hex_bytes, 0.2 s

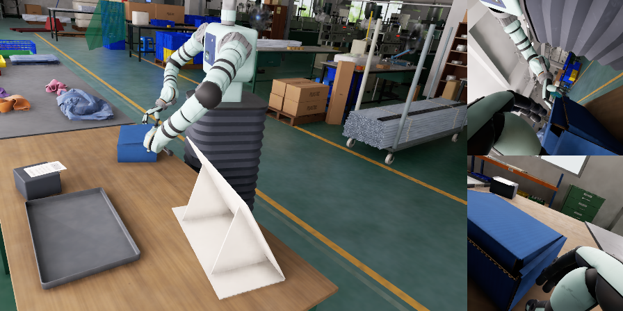R -352 601 1614, 9 91 -40, -91 -8 -40, 20, tips 13 23 104, 18 56 105, 4 56 105. L -300 574 1363, -40 74 54, -3 58 -82, 75, tips 12 4 105, 17 -83 106, 3 -83 105. Base. Camera 1462, 4 40 91, 100 -10 0

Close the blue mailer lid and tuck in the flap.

83680A81D800800800BF18008008008008008008008008007FD7CD821800800800129800800800800800800800800800800800800
